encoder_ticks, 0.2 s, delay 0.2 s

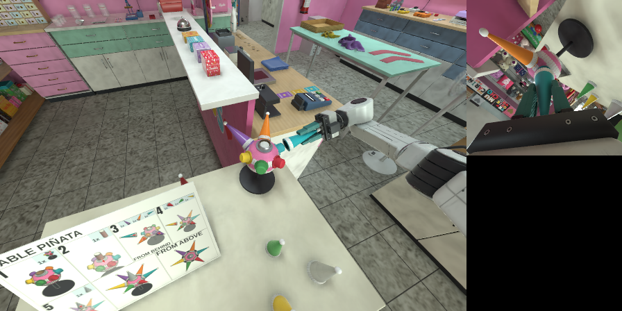R joints 64 66 -94 37 -37 103 1, 810 -211 988, 2 95 -31, -49 -26 -83, 31. Torso joints 485. Base. Head -20 52. Camera 513 169 1399, 58 -21 -79, -34 -94 0
2775,2797,976,2474,1622,3220,2059,31,485,0,0,2048,1821,2639

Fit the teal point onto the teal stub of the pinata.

2789,2792,978,2511,1616,3201,2076,30,485,0,0,2048,1822,2637
